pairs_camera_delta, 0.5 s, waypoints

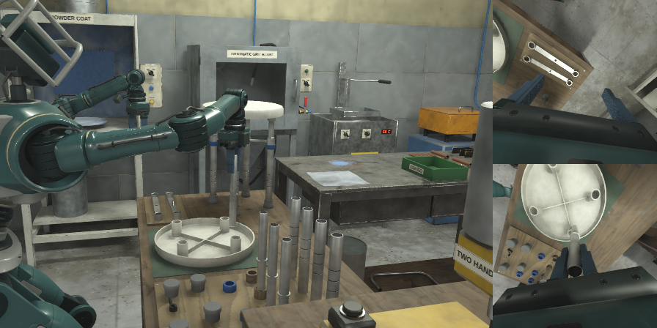R -39 12 1336, -3 97 24, 50 -20 84, 21. L -420 -123 1704, -2 97 25, -59 -21 78, 110. Base. Camera 607, 2 -97 -25

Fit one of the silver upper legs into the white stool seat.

R: position x=-33 y=-25 z=+117 rotation rx=+0.2 ry=+0.0 rz=-0.2 grip=-21 | L: position x=+0 y=+0 z=+0
